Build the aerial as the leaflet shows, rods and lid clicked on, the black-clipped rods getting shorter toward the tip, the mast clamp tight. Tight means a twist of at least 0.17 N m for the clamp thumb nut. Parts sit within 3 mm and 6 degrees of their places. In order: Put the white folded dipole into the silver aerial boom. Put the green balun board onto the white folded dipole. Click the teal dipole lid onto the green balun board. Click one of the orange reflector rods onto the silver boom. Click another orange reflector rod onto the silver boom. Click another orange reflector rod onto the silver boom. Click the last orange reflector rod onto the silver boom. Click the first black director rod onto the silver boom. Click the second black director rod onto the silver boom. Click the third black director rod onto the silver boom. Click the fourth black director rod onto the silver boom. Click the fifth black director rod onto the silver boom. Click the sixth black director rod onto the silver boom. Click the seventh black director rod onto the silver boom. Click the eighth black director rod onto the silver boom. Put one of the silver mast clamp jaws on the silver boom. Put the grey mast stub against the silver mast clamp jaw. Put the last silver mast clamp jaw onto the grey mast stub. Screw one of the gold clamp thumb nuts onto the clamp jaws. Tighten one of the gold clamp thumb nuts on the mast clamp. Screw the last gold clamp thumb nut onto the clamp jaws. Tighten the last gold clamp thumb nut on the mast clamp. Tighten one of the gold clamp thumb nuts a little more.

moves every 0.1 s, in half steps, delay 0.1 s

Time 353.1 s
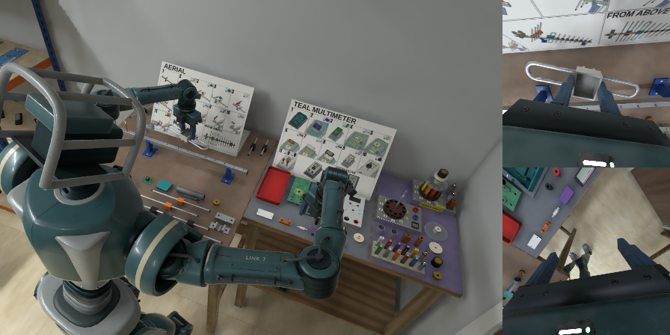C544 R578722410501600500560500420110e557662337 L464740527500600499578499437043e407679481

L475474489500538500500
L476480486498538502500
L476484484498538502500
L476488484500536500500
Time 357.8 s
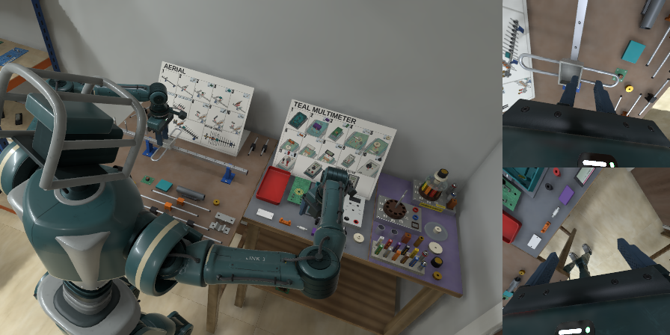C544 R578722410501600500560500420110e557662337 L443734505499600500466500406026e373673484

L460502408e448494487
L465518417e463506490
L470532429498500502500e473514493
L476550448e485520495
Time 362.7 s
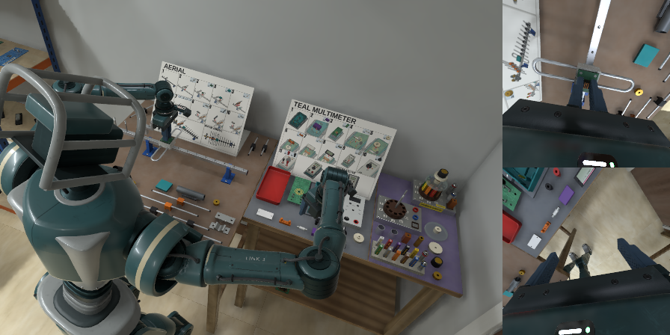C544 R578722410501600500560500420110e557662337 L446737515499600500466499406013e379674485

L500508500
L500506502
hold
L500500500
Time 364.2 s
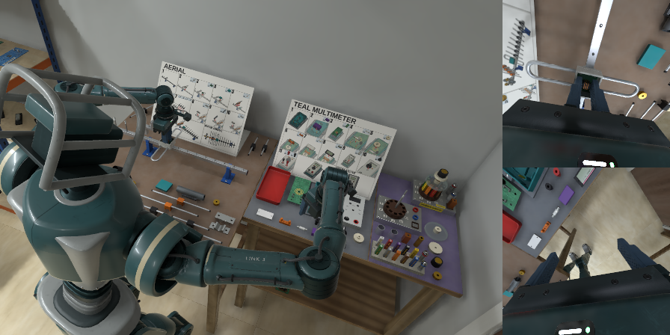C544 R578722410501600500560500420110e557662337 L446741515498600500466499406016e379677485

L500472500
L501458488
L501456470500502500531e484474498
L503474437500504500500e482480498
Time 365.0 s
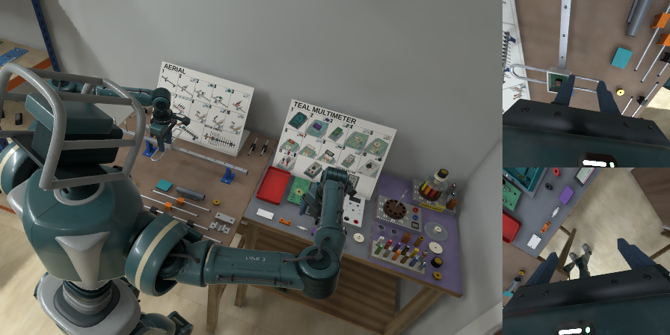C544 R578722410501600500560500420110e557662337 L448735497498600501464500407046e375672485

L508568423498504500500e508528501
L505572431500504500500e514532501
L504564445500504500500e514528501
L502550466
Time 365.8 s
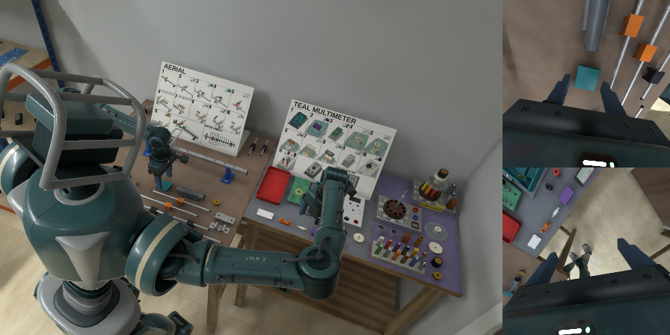C544 R578722410501600500560500420110e557662337 L449756475499600499459499409056e378682485

hold
L498514500
L498528498
L500532498
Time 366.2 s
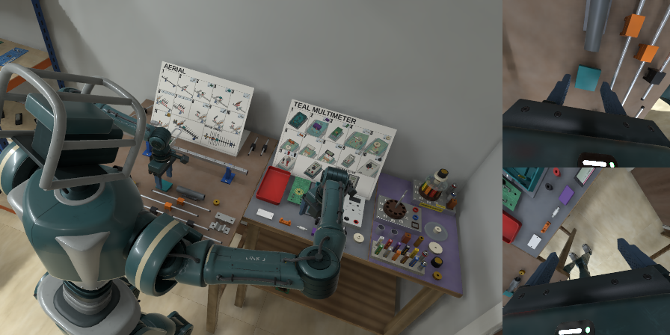C544 R578722410501600500560500420110e557662337 L449757475499600500460499409056e378683485

L500524498
L500512498
hold
hold
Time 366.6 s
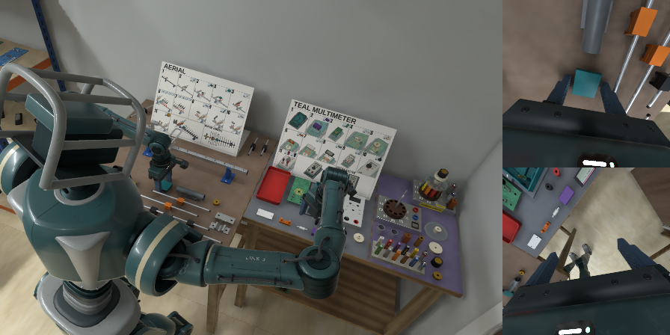C544 R578722410501600500560500420110e557662337 L449763475499600500460499409056e379685484

L500500502500500500476
hold
L500500500
hold
hold
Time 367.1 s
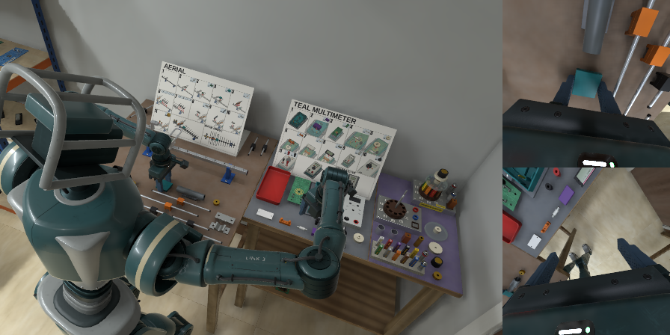C544 R578722410501600500560500420110e557662337 L449763475499600500460499409043e379685484

hold
L500498500
L500488500
L500472504
L505456514
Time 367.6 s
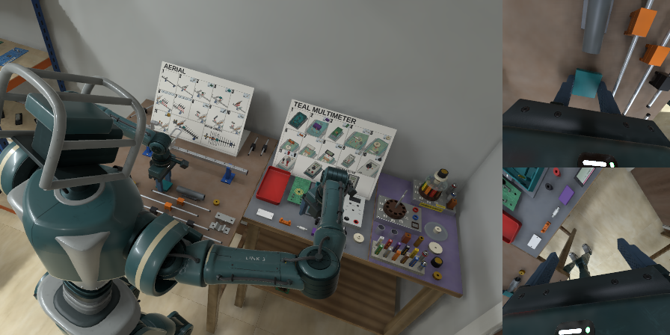C544 R578722410501600500560500420110e557662337 L449762475499600500460499409043e379685484

L510442523500498500500
L514428541
L514420557500496500500e504456504
L505422570500496500500
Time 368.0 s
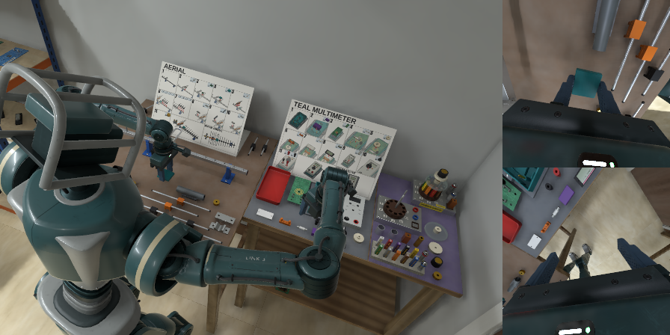C544 R578722410501600500560500420110e557662337 L451749480499600500460499408043e378679485

L496430579500496500500
L485448586500496500500
L477466591500496500500
L476484593500496500500
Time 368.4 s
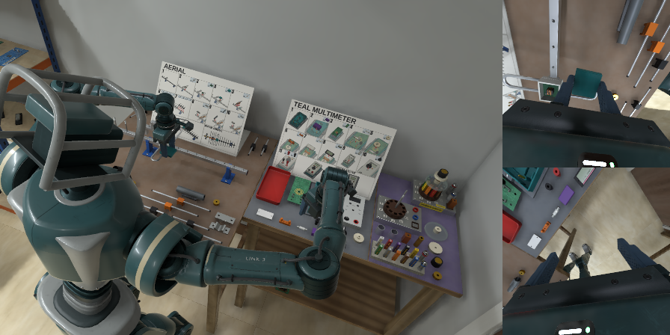C544 R578722410501600500560500420110e557662337 L450734497499600499463499407043e377673485

L479502585502496500500
L488514556
L497516528
L501510508
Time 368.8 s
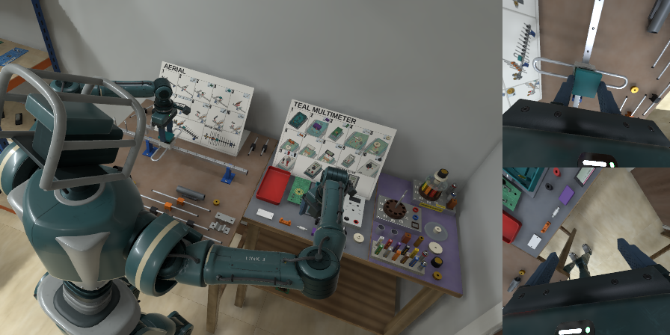C544 R578722410501600500560500420110e557662337 L446733514499600499466499406043e378673485

L500504502
hold
hold
L500508500500498500500
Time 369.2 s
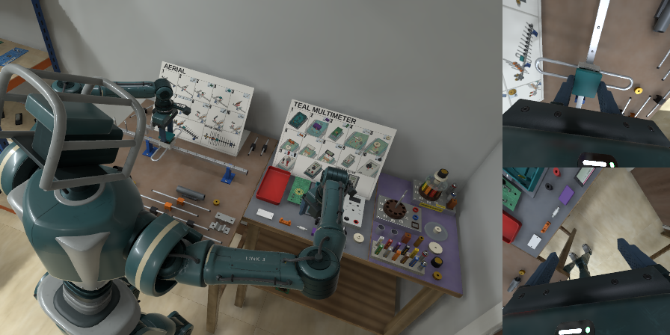C544 R578722410501600500560500420110e557662337 L446735515499600500466500406043e378674485

L500512500
L498514500
L498512500
L498510498
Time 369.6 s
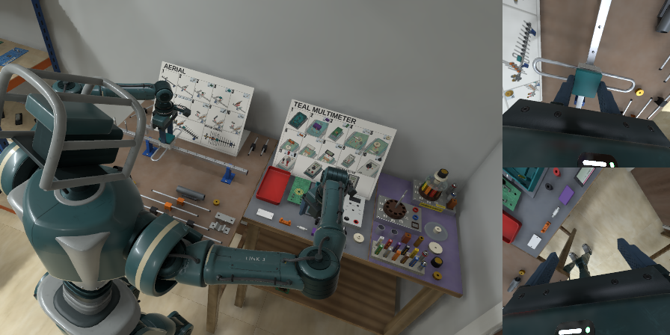C544 R578722410501600500560500420110e557662337 L446737515499600500466500406043e378675485

L498510500
L498514500
L498518500
L498520500e502500502
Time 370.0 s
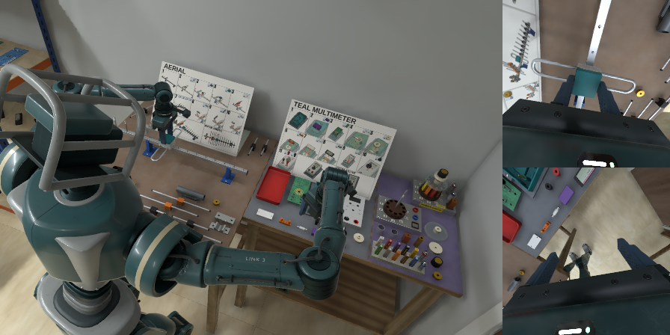C544 R578722409501600500560500420110e557662337 L446738515499600500466500406043e378676485

L498522500
hold
hold
L498512500
L498504500500500500515
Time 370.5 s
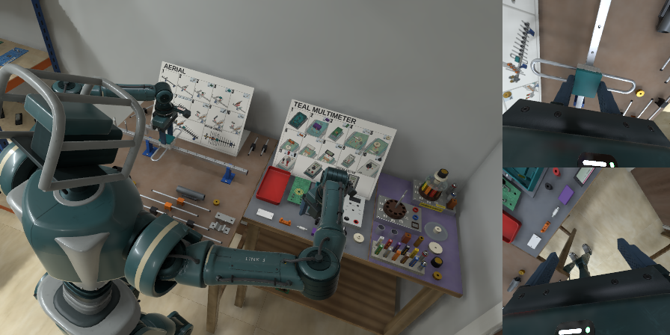C544 R578722409501600500560500420110e557662337 L446738515499600500466500406043e379675485

L498502500500500500509
L500500500500500500500
hold
hold
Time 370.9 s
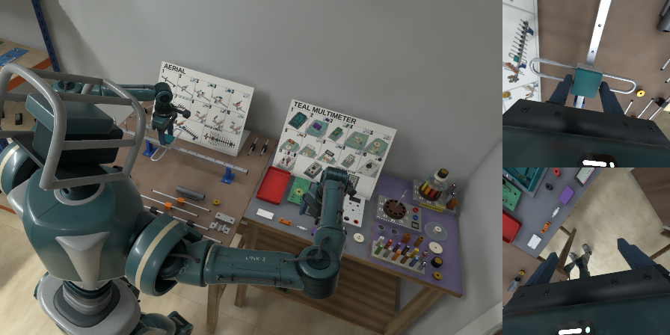C544 R578722410501600500560500420110e557662337 L446738515499600500466499406052e378675485

L500486500
L500474500500498500500
L501472494500486500500
L502478484500474500503
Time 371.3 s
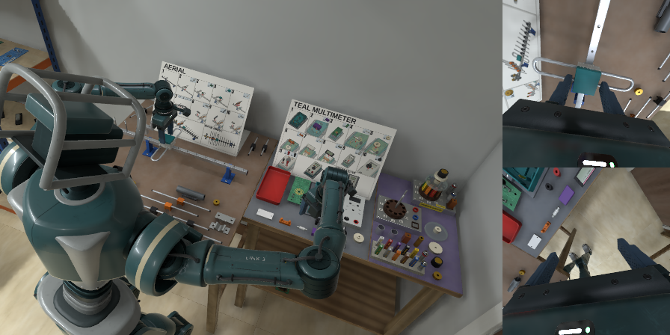C544 R578722410501600500560500420110e557662337 L446735515499600500467499406052e378674485

L503484472500466500500
L506488459500464500491
L509494449500464500500
L510502443500464500489e494490499
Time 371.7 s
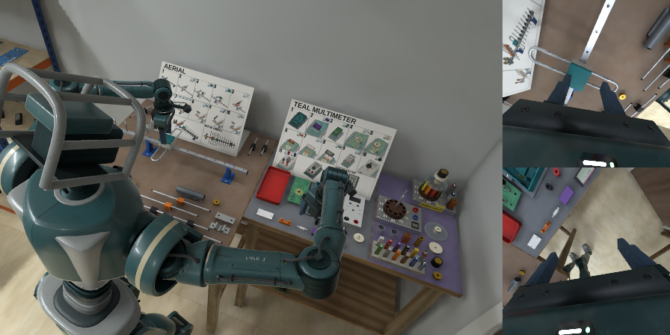C544 R578722410501600500560500420110e557662337 L447731509499600500490500401052e376672485

L512508438498462500500
L511510436498462500495
L513514432500462500500
L513516432500462500500
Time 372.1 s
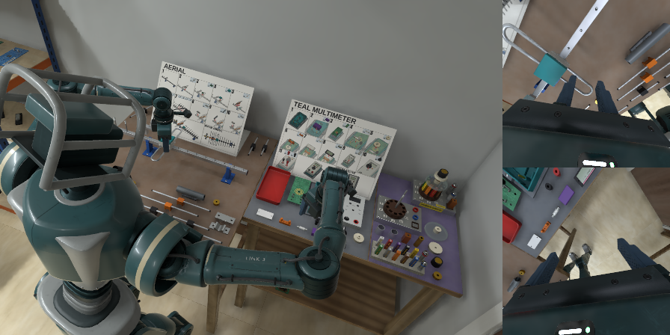C544 R578722410501600500560500420110e557662337 L449733495499600499518499402036e376671485

L513518430498462500500
L513520430498462500500
L513522434500462500500
L513522436500464500500
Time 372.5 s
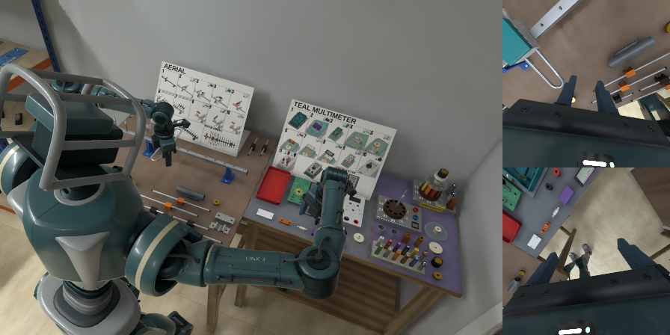C544 R578722410501600500560500420110e557662337 L452736480499600499545500411036e379673485

L513524434498464500500
L513524436498462500500e526508501
L511526436500462500500e532508501
L510528439500462498500e528510499
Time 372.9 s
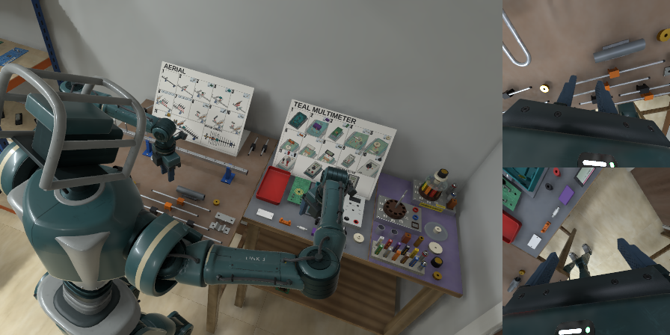C544 R578722410501600500560500420110e557662337 L455742465499600499568499427036e384675485

Re500502498 L508530443500462500500e530518499
L509528449500462500500
L507526455500464500500
L504526463498466500500
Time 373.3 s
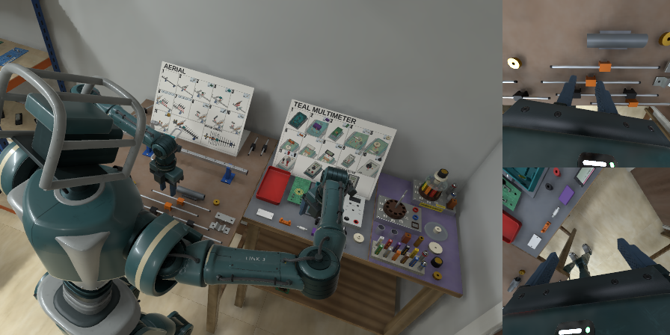C544 R578722410501600500560500420110e557662337 L457748453500600499586500449036e391678485

L500524480500476498500
L499522492500486498500
L500512500
hold
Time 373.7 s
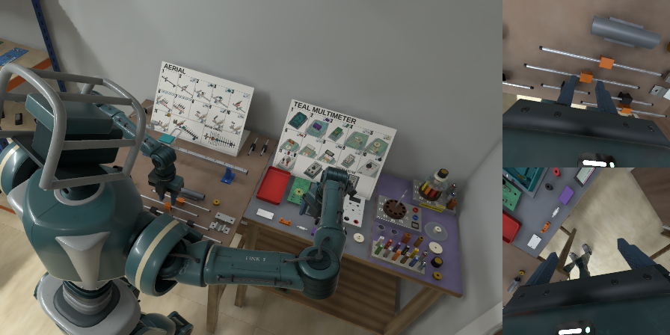C544 R578722410501600500560500420110e557662337 L458753448501600499594499466036e394683484

L500500500
hold
L500502500
L500510500
L498518500
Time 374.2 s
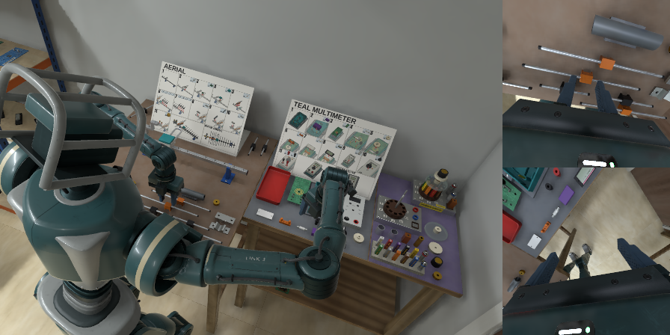C544 R578722410501600500560500420110e557662337 L458754448501600499594499466036e394683484

L498520500
L500516502
hold
L500502500
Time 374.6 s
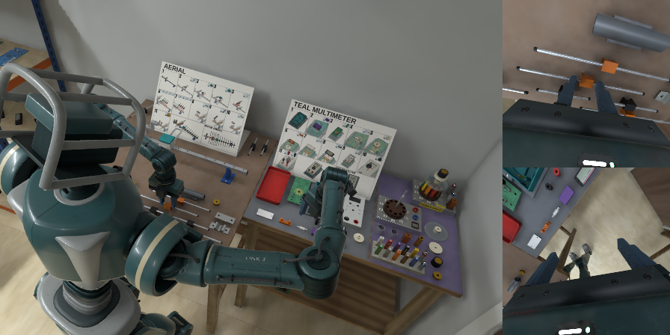C544 R578722410501600500560500420110e557662337 L458758448501600499594499466036e394685484

L500500498500500502476
hold
hold
hold
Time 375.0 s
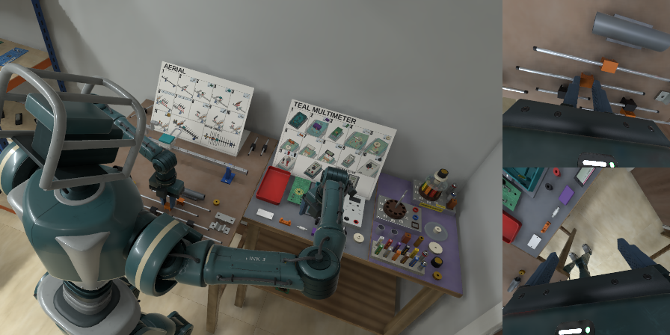C544 R578722410501600500560500420110e557662337 L458758448500600499594500466023e395685484

hold
L498488502500502500500
L498476502500504500500
L493468509500514500500
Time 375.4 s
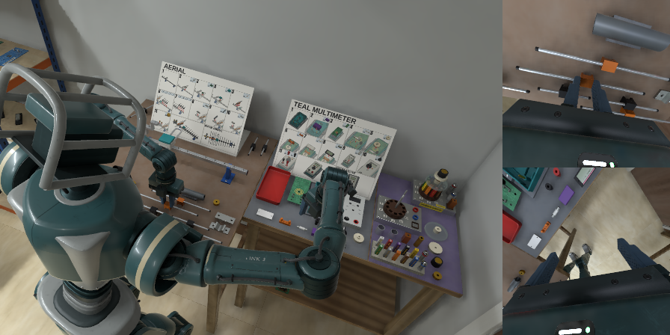C544 R578722410501600500560500420110e557662337 L458756448500600499594500465023e394685484

L484466518500526500500e478470504
L469466531500534500500e454464507
L456466545500538500500
L448466558500538500500
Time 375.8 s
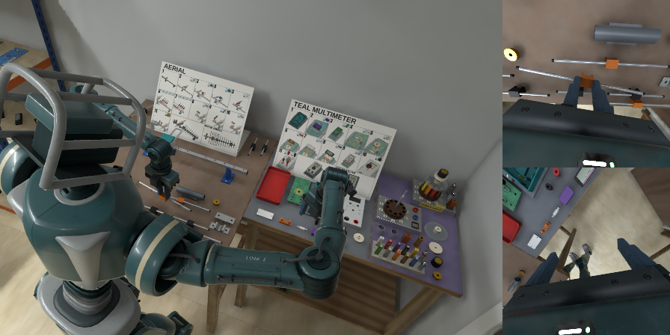C544 R578722410501600500560500420110e557662337 L452749453500600499585499447023e389679485

L442466564500536500500
L437468571500536500500
L434472575500538500500
L434474579500538502500
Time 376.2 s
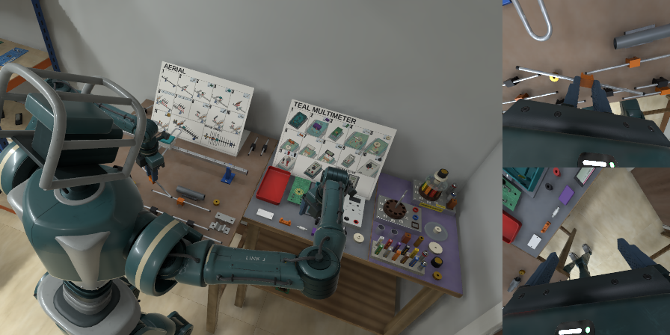C544 R578722410501600500560500420110e557662337 L439741468501600499567499426023e370674484

L434476583500538502500
L436478583500536502500e439486476
L440482583502536500500
L444484582502538500500
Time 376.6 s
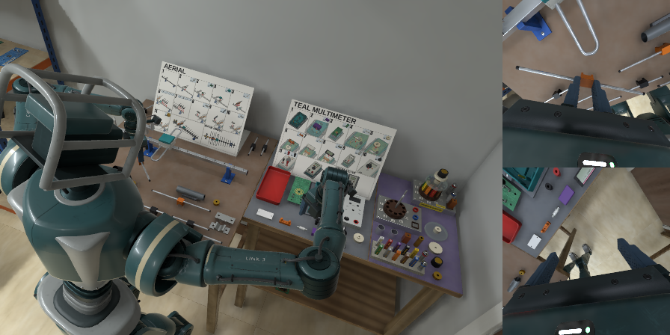C544 R578722410501600500560500420110e557662337 L425736486500600498544499410023e353672479

L444484582500538502500
L450488584500538502500
L459492585500538500500
L470496580502538500500
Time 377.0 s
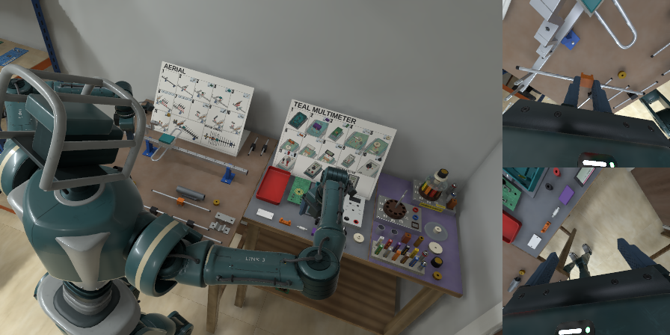C544 R578722410501600500560500420110e557662337 L414733504499600498517498401023e346672475

L478498577502538500500
L491500567502538502500e523494512
L502504558502538502500e536494518
L513508545502538500500
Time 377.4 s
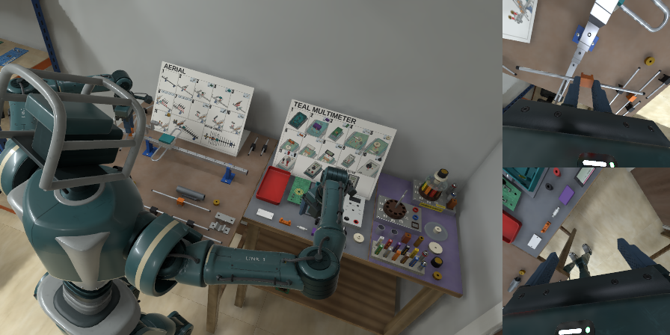C544 R578722410501600500560500420110e557662337 L410733521499600499488499401023e349672477

L515512531500534500500
L512516517500524500500
L507518505500512500500
hold
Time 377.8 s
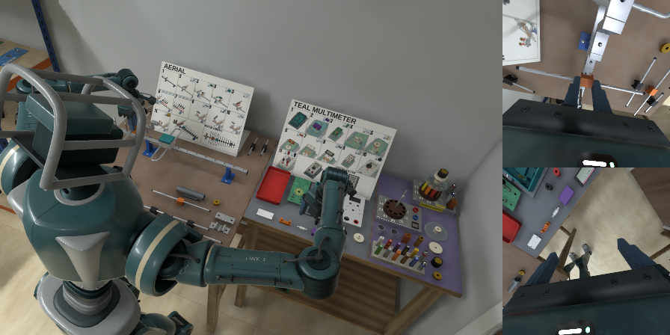C544 R578722410501600500560500420110e557662337 L412736526498600499467498405023e355672480

L500502500502502500500
hold
hold
L502506500
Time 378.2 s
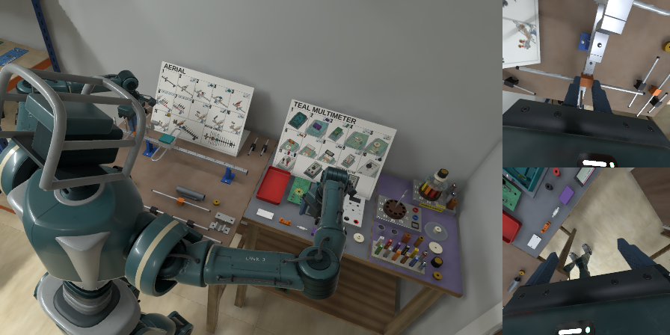C544 R578722410501600500560500420110e557662337 L412737527498600500466499406023e355673480

L504512502
L502512500
L500510500
L500510500
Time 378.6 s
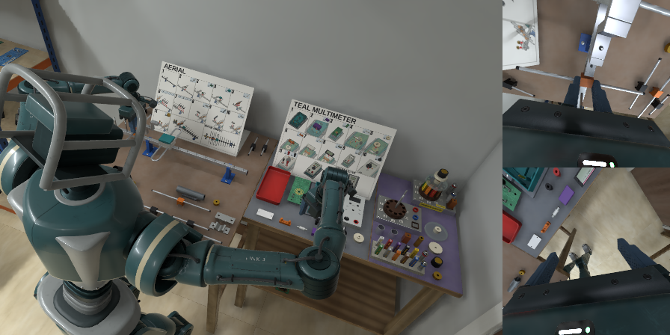C544 R578722410501600500560500420110e557662337 L413739527498600500466499406023e356674480

L500512500
L500512502
L500510502
L500512502
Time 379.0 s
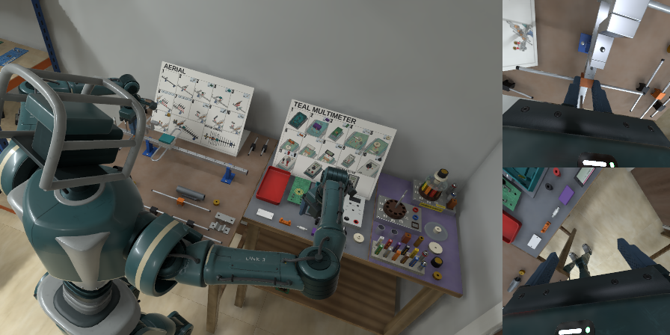C544 R578722410501600500560500420110e557662337 L413741527498600500466499406023e356675480

L498514502
hold
hold
L498508502
L498502502498502500514
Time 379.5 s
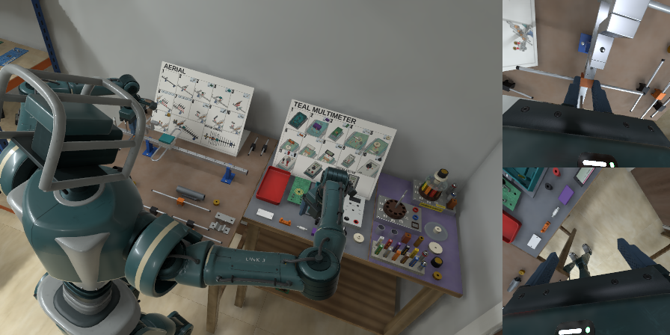C544 R578722409501600500560500420110e557662337 L413741527499600500466499406023e356675480

L498502502500502500509
L500500500
hold
L500498500
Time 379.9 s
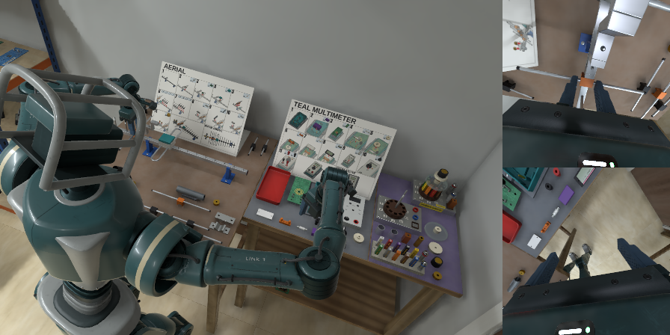C544 R578722410501600500560500420110e557662337 L413741527499600500465499406032e356675480

L498488500500498500500
L498476498500494500500
L499468494500484500500
L501468488500474500500
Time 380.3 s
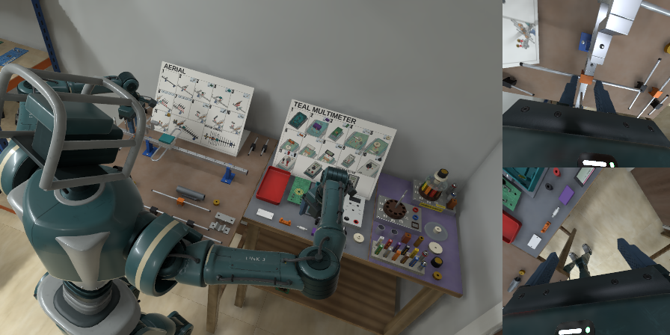C544 R578722410501600500560500420110e557662337 L412738526499600500468499405032e355674480

L504472477500466500500e489484495
L509478467498464500505e487484493
L515486454498464500500
L524492443500462500500
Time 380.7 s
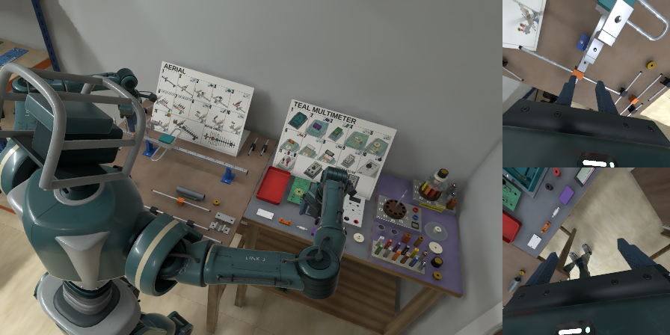C544 R578722410501600500560500420110e557662337 L414732520499600499493499400037e353671479

L533500434500462500500
L539508428498462500500
L546514421498464500500
L554516418500464500500e523496510
